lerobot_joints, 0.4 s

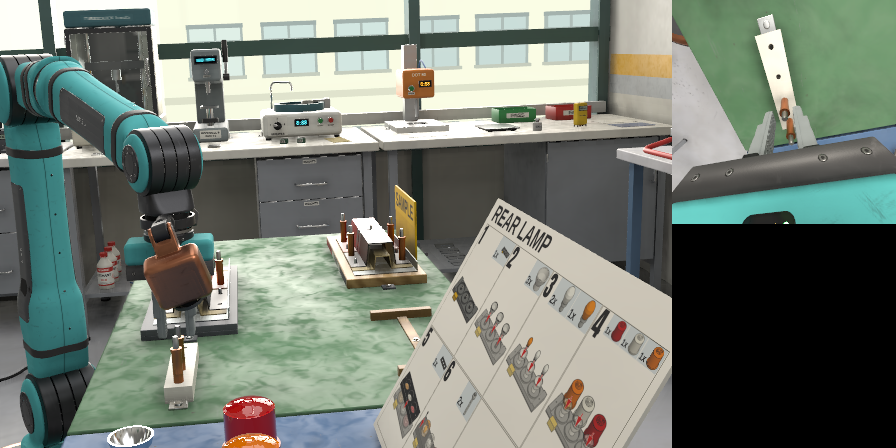R joints 43 -4 107 0 77 30, 457 -374 83, 0 0 -100, 96 29 0, 25. Camera 869 -1365 442, -18 96 -21, 98 18 -4
{"j1.pos": 43.3, "j2.pos": -4.5, "j3.pos": 107.3, "j4.pos": 0.0, "j5.pos": 77.3, "j6.pos": 29.9, "grip.pos": 23}

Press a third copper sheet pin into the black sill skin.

{"j1.pos": 43.3, "j2.pos": -4.2, "j3.pos": 107.3, "j4.pos": 0.0, "j5.pos": 77.3, "j6.pos": 30.0, "grip.pos": 0}
